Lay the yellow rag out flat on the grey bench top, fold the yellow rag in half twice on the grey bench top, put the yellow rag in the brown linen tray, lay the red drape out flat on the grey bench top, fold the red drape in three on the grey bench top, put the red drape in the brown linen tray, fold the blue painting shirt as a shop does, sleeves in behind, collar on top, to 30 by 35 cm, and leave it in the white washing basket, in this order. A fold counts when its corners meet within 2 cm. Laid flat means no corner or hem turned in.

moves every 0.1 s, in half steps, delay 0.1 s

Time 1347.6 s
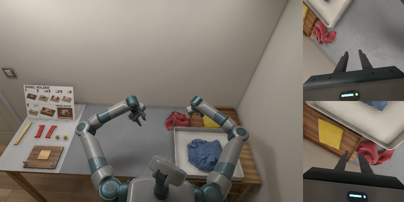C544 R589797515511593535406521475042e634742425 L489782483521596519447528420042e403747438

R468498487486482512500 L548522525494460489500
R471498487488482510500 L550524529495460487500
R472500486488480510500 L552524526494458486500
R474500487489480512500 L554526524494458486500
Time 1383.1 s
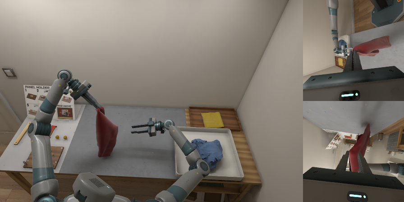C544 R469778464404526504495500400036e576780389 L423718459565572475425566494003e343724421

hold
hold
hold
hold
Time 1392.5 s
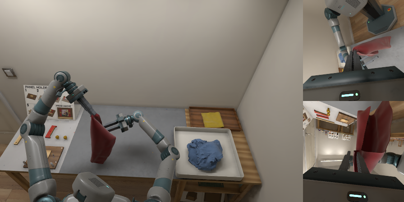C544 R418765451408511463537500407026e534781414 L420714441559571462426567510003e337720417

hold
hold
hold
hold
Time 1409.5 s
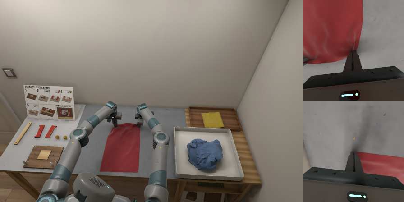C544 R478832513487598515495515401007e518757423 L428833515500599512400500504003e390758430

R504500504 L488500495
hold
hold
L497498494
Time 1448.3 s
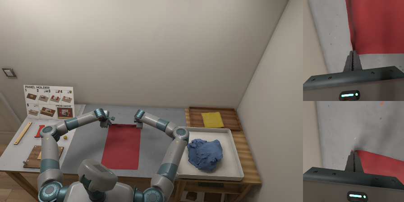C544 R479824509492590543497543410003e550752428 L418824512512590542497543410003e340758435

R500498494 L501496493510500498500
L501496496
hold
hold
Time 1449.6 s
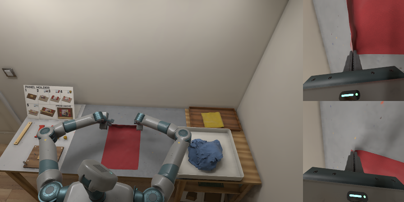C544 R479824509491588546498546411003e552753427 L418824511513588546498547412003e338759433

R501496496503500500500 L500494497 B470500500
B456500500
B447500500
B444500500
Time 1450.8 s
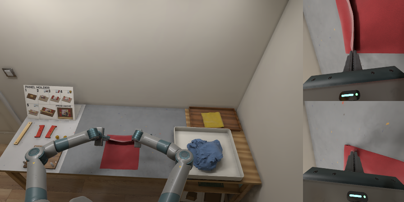C544 R477825473491588547498547412003e550753390 L416824474513588546498546411003e336759397

hold
hold
hold
hold
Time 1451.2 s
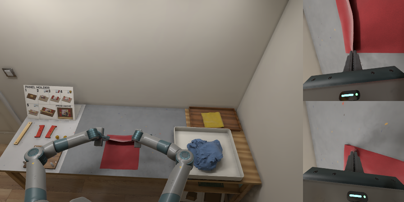C544 R477824472491588547498547412003e550753390 L415824474513588546498547412003e336759396

hold
hold
hold
hold
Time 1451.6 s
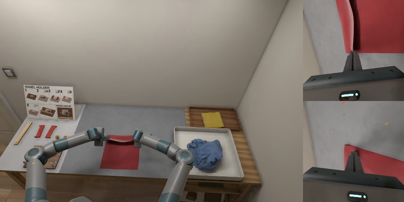C544 R477824472491588547498547412003e550753390 L416824474513588546498547412003e336759396

hold
R500500497504500501500 L500500497504500498500
R498500496509498502500 L501500496508502497500
R501504493516498503500 L501504493514502496500
R504506493520496505500 L504506490521504495500
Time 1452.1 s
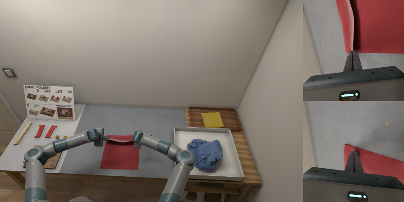C544 R476824472491587549498549413003e551753389 L416824474514587548498549413003e335759396

R502508491523496505500 L504510490524504495500
R502506489526496504500 L504510490525504493500
R502506489526496504500 L502510489525504493500
R504506487527496506500 L502512486525506493500
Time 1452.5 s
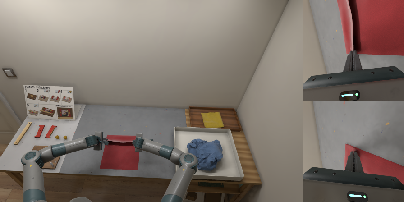C544 R477826470487578561498561421003e557759385 L416826472518578560498561421003e329765392

R504508487526496504500 L502510486525506493500
R501510484527496503500 L503512484527504494500
R502512483527496503500 L503512484527504494500
R502512483527496503500 L502512486527504494500
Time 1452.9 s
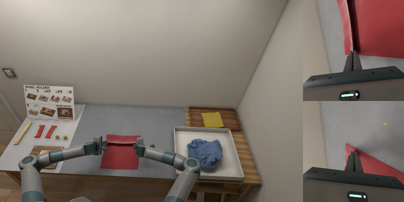C544 R477828468485568571499572431003e562765381 L416828470522568570498572430003e325772388

R503510484521496503500 L501510487522504496500
R502506489517498502500 L501506490517502496500
hold
R501502496 L500500497
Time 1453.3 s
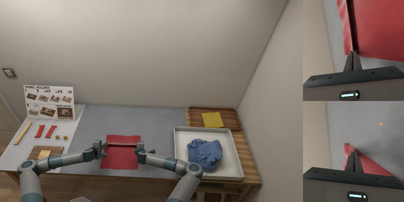C544 R478830466483561578499579438003e564771378 L416830469524560576499578438003e323777384

hold
hold
hold
R500494503500500500514 L499494501500500500514
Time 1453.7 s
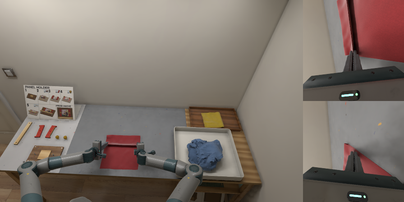C544 R478830466483560578499579439003e565772378 L416830469524560576499579438003e323778384

R500490506 L500490506500500500513
R499490504 L499492504
hold
hold
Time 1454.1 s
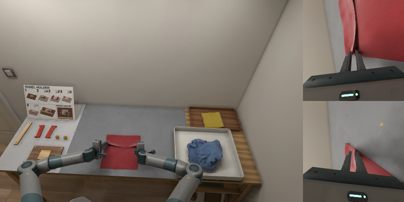C544 R478829467483560578499579439017e564771378 L416829469524560576499579438016e323777384

hold
hold
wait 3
R502490504500500500517 L502490504500500500518
R500484508 L502484507
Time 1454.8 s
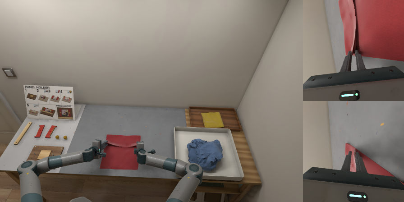C544 R478829467483560578499579439017e564771378 L416829470524560576499579438018e323777384

R500484508 L503488506
hold
hold
hold
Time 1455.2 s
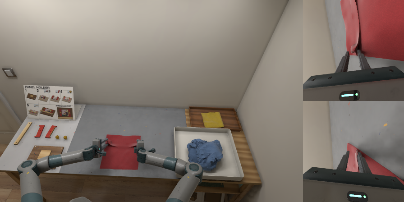C544 R478827469483560578499579439034e564770379 L417827471525560576499579438034e323776385

hold
R501498499 L500498497
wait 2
L500496500496500502518
L501494501490498505500
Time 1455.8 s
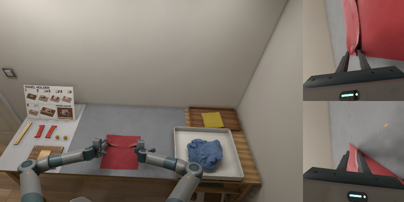C544 R478827469483560578499579439034e564770378 L417827471524560576499578438044e323775385

L504492501483496506500
L504494501476496508500e531456534
Re496494504 L504490501471496508500
L503490503469496510500
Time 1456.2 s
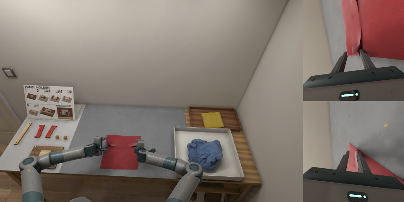C544 R478827469483560578499579439034e564770378 L417826471521568570497572431052e326772388

L504492501468496509500
L504496498468496509500
L504500498466496507500
L504504498466496507500
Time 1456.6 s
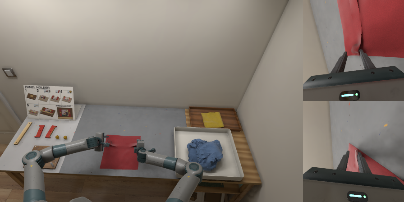C544 R478827469483560578499579439034e564769379 L418825472515582556496557418052e333762394

L504508498466496507500
L506508500468498506500
L504510498468498506500
L504510498469498504500
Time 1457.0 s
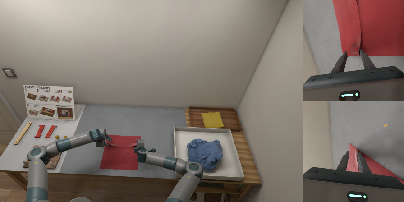C544 R478827469483560578499579439034e564769379 L418827472511591540495540409052e340759398

L503510497468498503500
L503510497468498503500
L504510498466500504500
L504510498466500504500
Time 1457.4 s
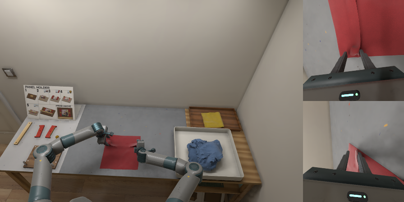C544 R478827469483560578499579439034e564769379 L419829472509597522496523403052e348758402

L503512497468500503500
L504510496470500503500
L503508494475500501500
L501504496482500502500
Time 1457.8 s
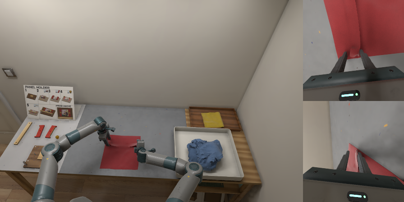C544 R478827469483560578499579439034e564769379 L419831472507600506495507400052e356758404

L500502497
L500500497496500502500
hold
hold
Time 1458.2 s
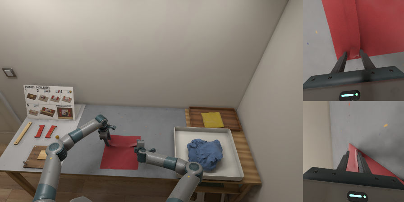C544 R478827469483560578499579439034e564769379 L420832472507600500495500400052e362759405

hold
L498498496499500501500
L495498493494500503500
L494500486490500505500
L494498483487500505500
L495496479489500503500
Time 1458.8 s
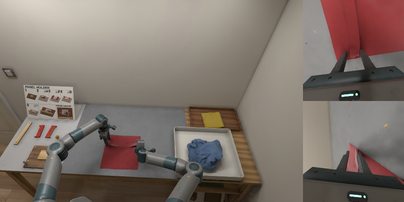C544 R478827469483560578499579439034e564769379 L419832471505600497495498400052e363758406

L493494478492500503500
L495490479
L498486482497500500500
L499482486
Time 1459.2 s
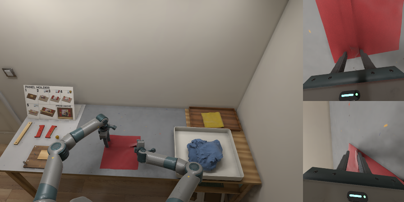C544 R478827469483560578499579439034e564769379 L418831468503600492495492400052e364758406

L501482487
L499482489
L499484486
L498486487
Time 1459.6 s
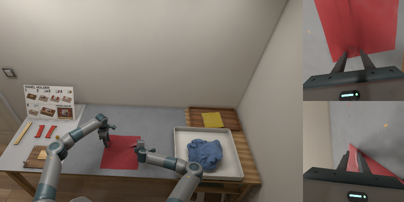C544 R478827469483560578499579439034e564769379 L418829466504600491495492400052e362757405

hold
L497494494
hold
hold
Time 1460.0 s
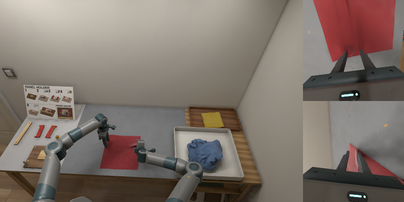C544 R478827469483560578499579439034e564769379 L418828465504600491495492400052e361756405

hold
L501498499
L501500501
L503506503499500501500
L501510501
L503512497
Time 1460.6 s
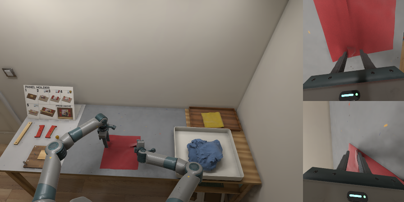C544 R478827469483560578499579439034e564769379 L419829466503600491495491401052e363757406

L501510493
L499504486
L498498482
L498492482
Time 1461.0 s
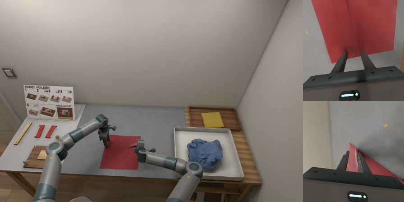C544 R478827469483560578499579439034e564769379 L419830465503600491495491401052e362757405

L499488483
L498486485
L499486483
L499486483
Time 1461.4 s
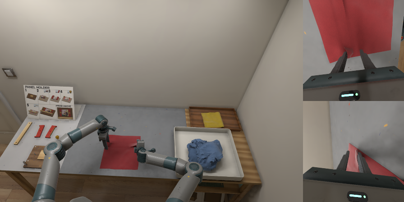C544 R478827469483560578499579439034e564769379 L419829462503600491495491401052e360757405

L499488480
L499490480
L498492479
L498494479
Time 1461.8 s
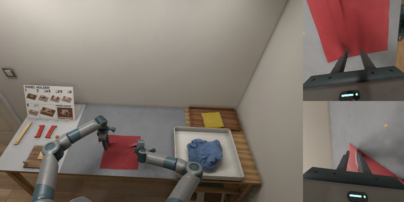C544 R478827469483560578499579439034e564769379 L419827459503600491495491401052e357756404

L499496477
L499498480
hold
L500498492
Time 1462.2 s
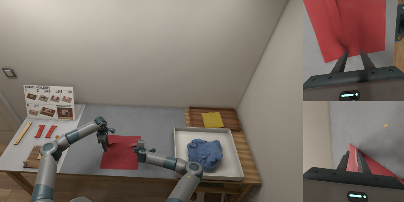C544 R478827469483560578499579439034e564769379 L418827456503600491495491401052e355756404

hold
hold
hold
L497502503506500500484
L496506510510500498500
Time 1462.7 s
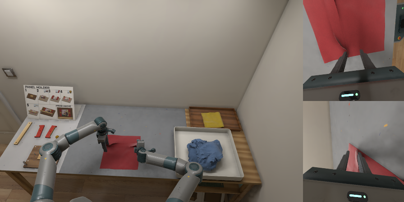C544 R478827469483560578499579439034e564769379 L418827456503600491495491401052e354756404

L496506510
hold
hold
hold
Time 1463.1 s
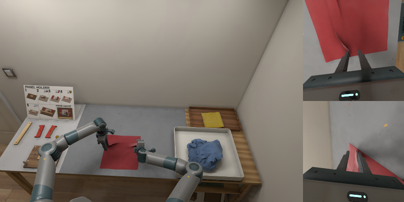C544 R478827469483560578499579439034e564769379 L418828458504600495495495400036e353757403

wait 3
L500498506501498501484
L501500514
L502500515
L500500508500500500500
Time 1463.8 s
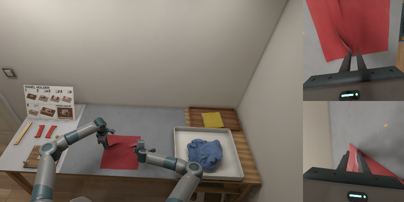C544 R478827469483560578499579439034e564769379 L418828459503600495496495400020e354757403

L500498503
hold
hold
hold
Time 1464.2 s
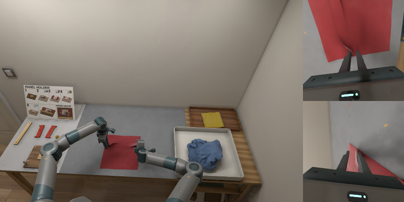C544 R478827469483560578499579439034e564769379 L418828460503600495496495400020e355757404

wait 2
L497498503500500500489
L498498509500502500500
L498498509
L499498504500502500497
hold
